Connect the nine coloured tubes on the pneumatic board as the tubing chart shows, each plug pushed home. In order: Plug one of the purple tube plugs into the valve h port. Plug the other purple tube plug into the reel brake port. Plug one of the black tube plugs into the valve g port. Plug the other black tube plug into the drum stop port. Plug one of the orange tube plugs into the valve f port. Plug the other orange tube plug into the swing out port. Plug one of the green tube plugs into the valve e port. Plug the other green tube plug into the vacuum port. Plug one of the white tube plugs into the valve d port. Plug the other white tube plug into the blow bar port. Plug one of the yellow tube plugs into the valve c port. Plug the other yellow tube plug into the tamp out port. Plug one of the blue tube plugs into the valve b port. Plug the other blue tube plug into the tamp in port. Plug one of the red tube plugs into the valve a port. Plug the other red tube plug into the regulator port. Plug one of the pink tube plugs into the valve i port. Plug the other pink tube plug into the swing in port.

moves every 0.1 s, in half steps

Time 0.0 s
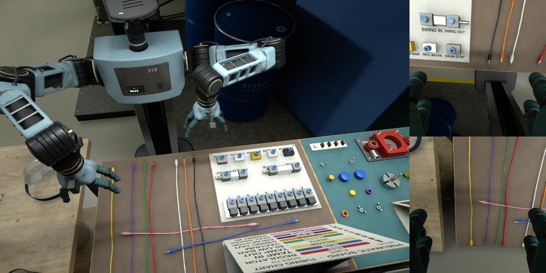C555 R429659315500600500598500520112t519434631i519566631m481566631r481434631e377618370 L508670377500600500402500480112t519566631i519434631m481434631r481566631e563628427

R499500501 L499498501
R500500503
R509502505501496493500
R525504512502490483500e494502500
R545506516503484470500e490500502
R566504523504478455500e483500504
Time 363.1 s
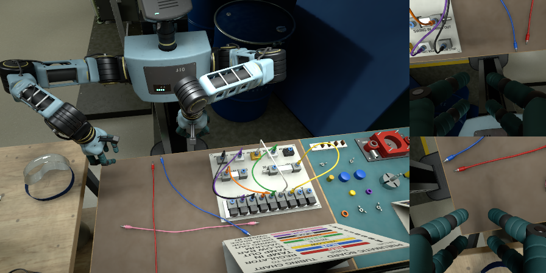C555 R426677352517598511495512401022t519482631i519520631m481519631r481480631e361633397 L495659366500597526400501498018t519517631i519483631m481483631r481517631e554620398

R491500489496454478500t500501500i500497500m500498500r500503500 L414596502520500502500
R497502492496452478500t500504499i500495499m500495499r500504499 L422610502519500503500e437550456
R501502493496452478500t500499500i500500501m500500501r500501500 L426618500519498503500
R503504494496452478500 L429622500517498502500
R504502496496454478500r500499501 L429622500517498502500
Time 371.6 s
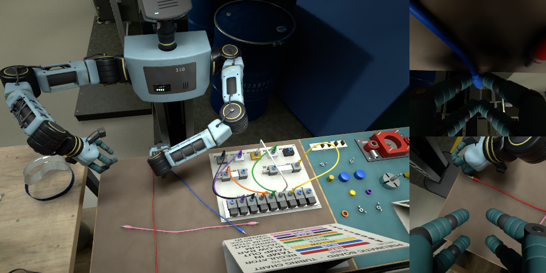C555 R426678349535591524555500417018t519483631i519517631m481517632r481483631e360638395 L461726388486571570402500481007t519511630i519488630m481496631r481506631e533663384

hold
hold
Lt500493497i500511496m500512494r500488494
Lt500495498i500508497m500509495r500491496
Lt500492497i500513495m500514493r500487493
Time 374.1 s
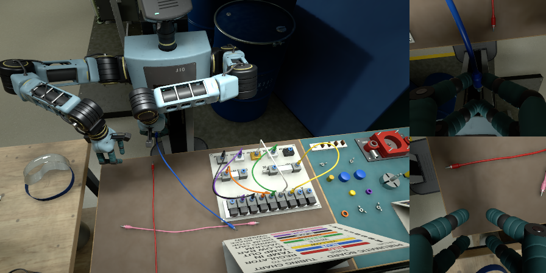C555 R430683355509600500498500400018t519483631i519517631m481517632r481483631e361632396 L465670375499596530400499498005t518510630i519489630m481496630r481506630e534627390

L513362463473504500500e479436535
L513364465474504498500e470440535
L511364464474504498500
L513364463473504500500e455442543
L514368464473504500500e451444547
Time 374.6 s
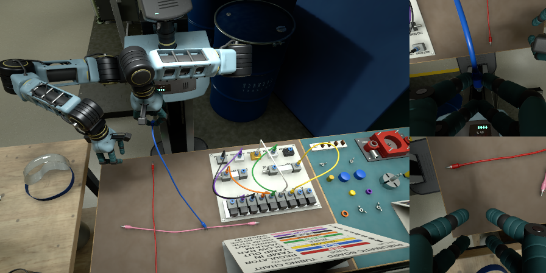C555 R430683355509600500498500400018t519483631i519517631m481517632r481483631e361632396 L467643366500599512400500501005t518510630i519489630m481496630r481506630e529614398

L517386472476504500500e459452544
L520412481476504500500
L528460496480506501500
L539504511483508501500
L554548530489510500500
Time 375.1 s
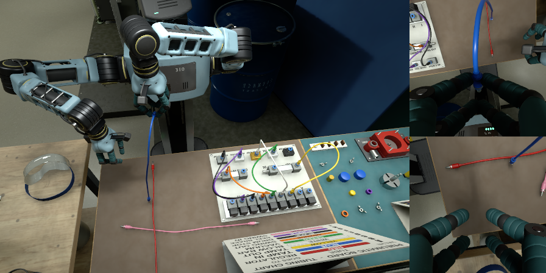C555 R430683355509600500498500400018t519483631i519517631m481517632r481483631e361632396 L471631363500600498400500505005t518510630i519489630m481496630r481506630e528607404

L567570545492510500500
L583572557493512502500
L596560564493512502500
L612540567493514502500
L623524570494514500500e633526554
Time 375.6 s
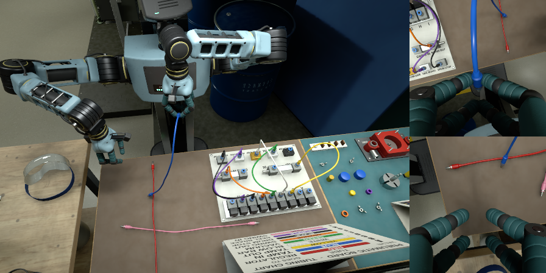C555 R430683355509600500498500400018t519483631i519517631m481517632r481483631e361632396 L489643374499600491401500513005t518510630i519489630m481496630r481506630e555609408

L632512569494514500500e629532567
R503498503 L636506571494514500500e624540575
R516500504 L636504571494514500500e617550583
R531502504 L633504571496514499500e608558586
R560504506 L623502564496512499500e591560584
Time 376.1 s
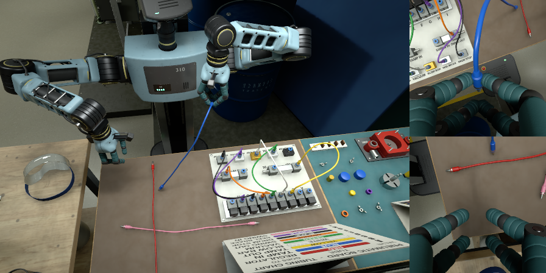C555 R433683355509600500498500400018t519483631i519517631m481517632r481483631e362631395 L515645388496599486403500523005t518510630i519489630m481496630r481506630e580617423

R585506508 L610502558497510500500e573560578
R607508508 L585502543499508499500t501479488i499532478e552548561
R618510508 L562502533499506499500i499532478
R622510509 L536500520i499532478
R624510510e602468447 L516498509501502499500i499532478
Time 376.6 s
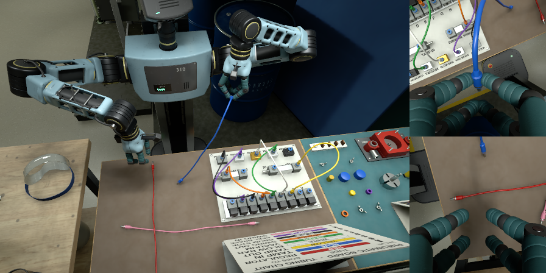C555 R455685356508600500498500400018t519483631i519517631m481517632r481483631e377624385 L530646395495599484404500528005t519510630i519489630m481496630r481506630e591627436

R624510510e608474453 Li499532478
R624510510e610480457 Li499532479
R621510510e609488464 Li499532479
R614510509e603494470 Li499533478
R592508509e584498479 Li499533478
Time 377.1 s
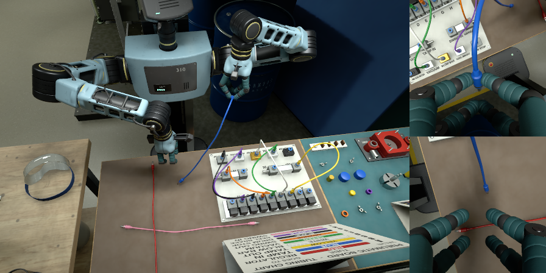C555 R479687358508600500498500400018t519483631i519517631m481517632r481483631e399619377 L531645395496599485404500528005t519510629i519489630m481496630r481506630e591627436

R568506506 Li499533478
R540502504 Li499532478
Li499532478
Li499533478
Lt500479489i499533478
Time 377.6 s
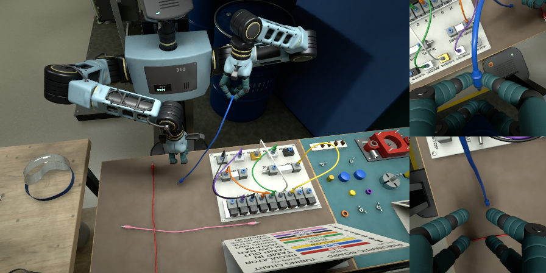C555 R486688358508600500498500400018t519483631i519517631m481517632r481483631e408619375 L530645395496599485404500528005t519510629i519489630m481496630r481506630e591627436

Li499533478
Li499533478
Li499532478
Li499532478
R494500500 L494500503i499532478
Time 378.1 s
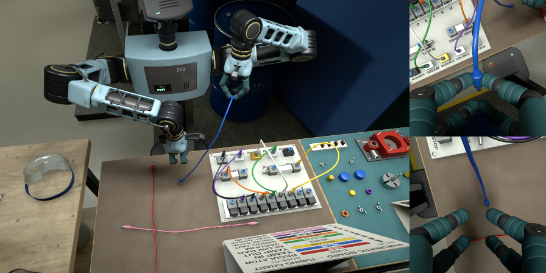C555 R486688358509600500498500400018t519483631i519517631m481517632r481483631e408620375 L531645395496599485404500528005t518510630i519489630m481496630r481506630e591627436

R493500502 Li499532478
Li499532479
Li499532479
L497498503i499532479
L497498503i499532479
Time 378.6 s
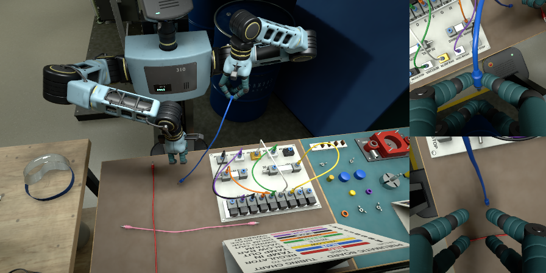C555 R485688358509600500498500400018t519483631i519517631m481517632r481483631e407620375 L530646396496599485404500528005t518510630i519489630m481496630r481506630e591627436

Li499532479
Li498532479
Li498532479
Li498532479
Li498532479
Li498532479
Li498532479
Li498532479
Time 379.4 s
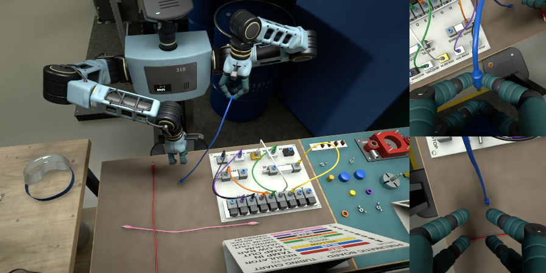C555 R485688358509600500498500400018t519483631i519517631m481517632r481483631e407620375 L530645396496599485404500528005t518510630i519489630m481496630r481506630e591627436

Li498532479
Li498532479
Li498532478
Li498532478
Li498532479
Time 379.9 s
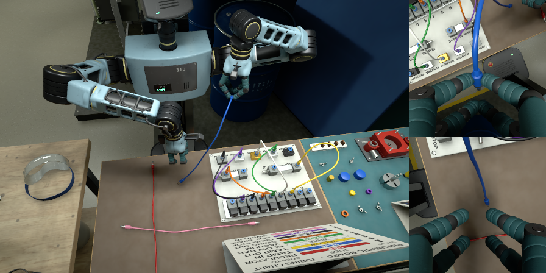C555 R485688358509600500498500400018t519483631i519517631m481517632r481483631e407620375 L530645396496599485404500528005t518510630i519489629m481496630r481506630e591627436

Li498532479
Li498532479
Li498532479
Li498532479
Li498532479
Li498532479
Li498532479
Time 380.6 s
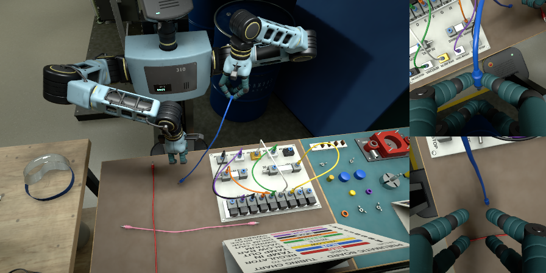C555 R485688358509600500498500400018t519483631i519517631m481517632r481483631e407620375 L530645396496599485404500528004t518510630i519489629m481496630r481506630e591627436

Li498532479
Li498532479
Li498532479
Li498532479
Li498531479
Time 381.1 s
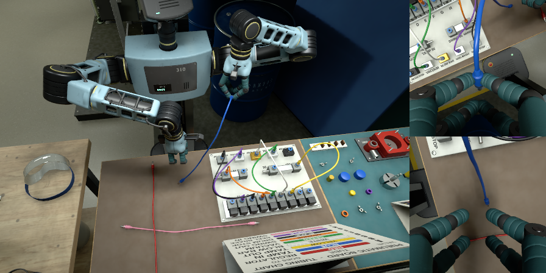C555 R485688358509600500498500400018t519483631i519517631m481517632r481483631e407620375 L530645396496599485404500528003t518509630i519490629m481496630r481506630e591627436

Li498531479
Li498531479
Li498531479
Li498531479
Lt500483490i500525483m500533475r500467476
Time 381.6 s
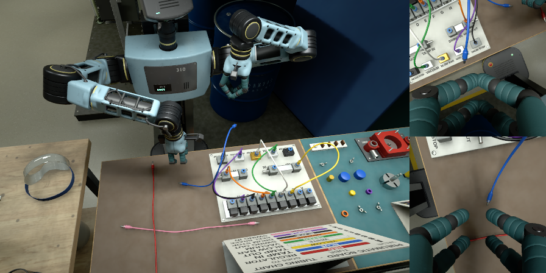C555 R485688358509600500498500400018t519483631i519517631m481517632r481483631e407620375 L530645396496599485404500528000t519505628i519495627m481496630r481506630e591627436

hold
R497500500 Lt500502503i500497504m500500501r500498501
R494512495499494501500
R491522492500490503500 Lt500500502i500499503
R493520493500490503500 Lt500497501i500503501
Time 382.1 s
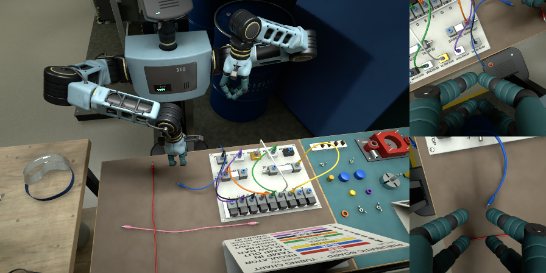C555 R485690357508600500501500400018t519483631i519517631m481517632r481483631e407620374 L530645396496599485404500528000t518507631i519492631m481493632r481507632e591627436

Lt500495498i500508497m500511495r500489495
Lt500485492i500522487m500525485r500475485
Lt500492496i500512494m500515493r500485493
Lt500498499i500504498m500506497r500494497
Li500503498m500505497
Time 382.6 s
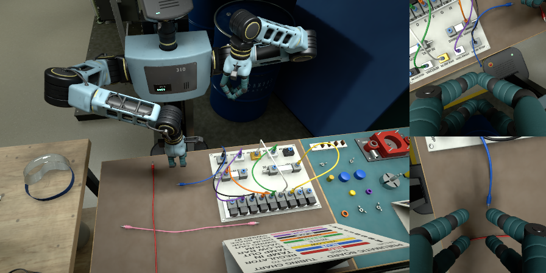C555 R485691357507600500503500400018t519483631i519517631m481517632r481483631e407621374 L530645396496599485404500528000t518506631i519493631m481494632r481506632e591627436

Lt500498499r500494497
Lt500498499i500504498r500494497
Lr500495497
Lm500506497
Lt500498499m500505497
